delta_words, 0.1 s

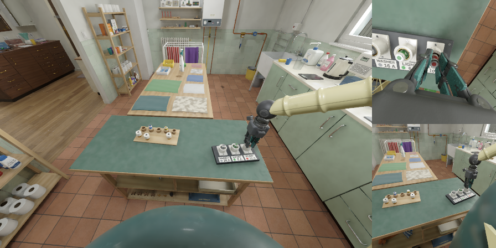R 363 559 449, 0 100 0, 100 0 -6, 18. Camera 645, 0 68 73, 100 0 0

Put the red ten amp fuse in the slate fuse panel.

R down 5 tipaway 0 close 7
